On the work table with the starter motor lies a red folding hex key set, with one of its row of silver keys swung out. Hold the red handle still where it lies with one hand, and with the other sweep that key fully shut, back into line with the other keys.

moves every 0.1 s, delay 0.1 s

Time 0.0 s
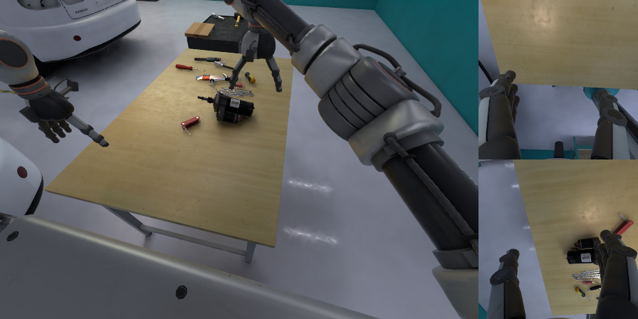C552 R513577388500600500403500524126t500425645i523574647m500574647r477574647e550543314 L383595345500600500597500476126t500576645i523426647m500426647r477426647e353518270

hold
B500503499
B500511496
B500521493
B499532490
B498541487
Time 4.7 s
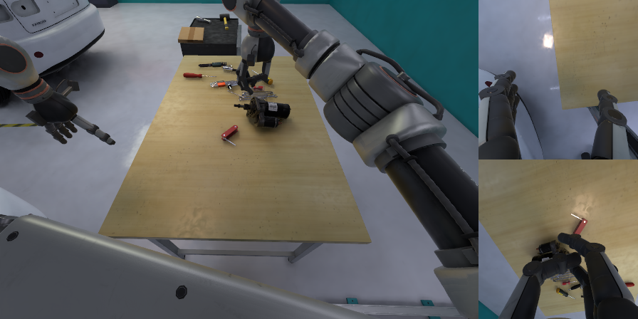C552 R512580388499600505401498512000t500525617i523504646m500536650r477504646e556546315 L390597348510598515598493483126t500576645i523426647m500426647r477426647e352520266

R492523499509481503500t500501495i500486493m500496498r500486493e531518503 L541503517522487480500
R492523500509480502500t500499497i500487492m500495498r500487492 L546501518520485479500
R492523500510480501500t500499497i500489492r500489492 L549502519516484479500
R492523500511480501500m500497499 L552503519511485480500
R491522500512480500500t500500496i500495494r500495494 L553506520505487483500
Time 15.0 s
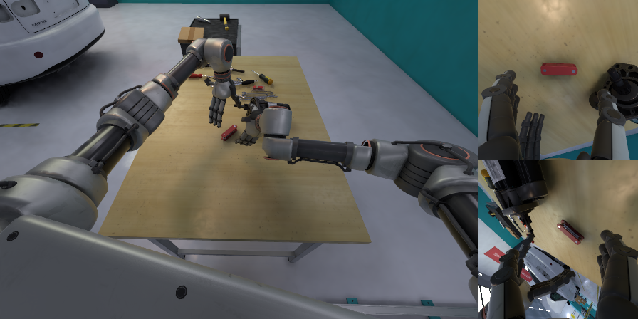C552 R507619388468565569479566428126t500424645i523574646m500574647r477574646e600577306 L487620407507600494565500576126t500576645i523426647m500426647r477426647e435574344

done
